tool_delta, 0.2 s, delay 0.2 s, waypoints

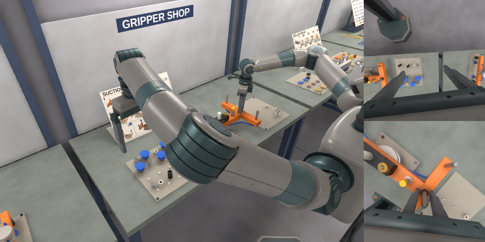R 327 778 1168, 0 100 0, 38 0 93, 35. L -140 512 604, 0 100 0, -73 0 -69, 128. Base. Camera 887, -1 59 81, 100 2 0

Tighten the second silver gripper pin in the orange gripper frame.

R500499499500500384500 L500500499500500500500 B500500500
